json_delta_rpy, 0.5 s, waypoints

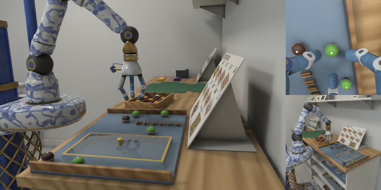R 476 4 99, 1 1 -100, 70 71 1, 43, tips 0 -30 147, 26 15 146, -26 14 147. Base. Camera 729 -1019 307, -20 96 -19, 98 19 -4

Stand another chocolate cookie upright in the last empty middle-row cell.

{"arm": {"position": {"x": -9.8, "y": -77.3, "z": -27.1}, "rotation": {"roll": -0.5, "pitch": 0.0, "yaw": 2.6}, "thumb": {"thumb_x": 0.0, "thumb_y": -0.1, "thumb_z": 0.0}, "index": {"index_x": 0.1, "index_y": 0.1, "index_z": -0.1}, "middle": {"middle_x": -0.1, "middle_y": 0.0, "middle_z": -0.1}}, "base": {"forward": 0.1, "left": -0.3, "turn_left": 0.0}}
